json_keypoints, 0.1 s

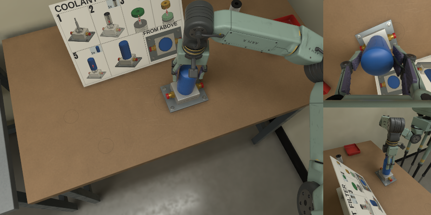R 670 272 145, 0 0 -100, 19 98 0, 69. Base. Camera 260 433 883, 38 -7 -92, -16 -99 1
{"arm": {"points": [670.2, 272.1, 264.9, 661.8, 228.1, 145.1, 679.0, 315.3, 144.8]}, "base": [0.0, 0.0, 0.000]}

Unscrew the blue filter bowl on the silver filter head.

{"arm": {"points": [669.8, 270.9, 265.3, 641.4, 237.6, 145.0, 699.0, 305.4, 145.5]}, "base": [-0.2, 0.1, 0.000]}
